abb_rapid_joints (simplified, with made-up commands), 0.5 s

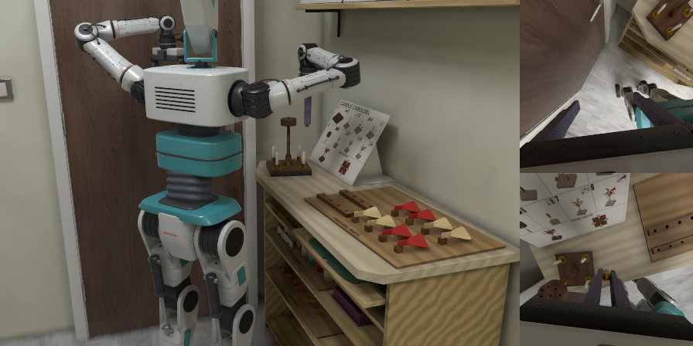R joints 106 38 -90 94 -76 99 120, 471 -182 1092, -1 0 -100, -90 -45 1, 17. L joints 17 124 16 125 137 -96 37, 262 326 1198, 0 0 -100, 0 -100 0, 128. Torso joints 408. Base. Camera -1308 -1155 1492, 79 53 -29, 56 -83 -1
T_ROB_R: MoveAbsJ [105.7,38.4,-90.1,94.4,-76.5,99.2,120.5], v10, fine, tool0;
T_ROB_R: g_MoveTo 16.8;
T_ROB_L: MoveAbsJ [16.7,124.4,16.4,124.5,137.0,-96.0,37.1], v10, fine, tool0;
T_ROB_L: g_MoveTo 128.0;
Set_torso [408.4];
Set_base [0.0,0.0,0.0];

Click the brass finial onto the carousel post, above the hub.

T_ROB_R: MoveAbsJ [106.8,11.4,-89.8,61.7,-77.1,100.7,115.0], v300, fine, tool0;
T_ROB_R: g_MoveTo 0.5;
T_ROB_L: MoveAbsJ [16.7,124.4,16.5,124.5,137.1,-96.0,37.1], v10, fine, tool0;
Set_base [-0.1,0.0,0.0];
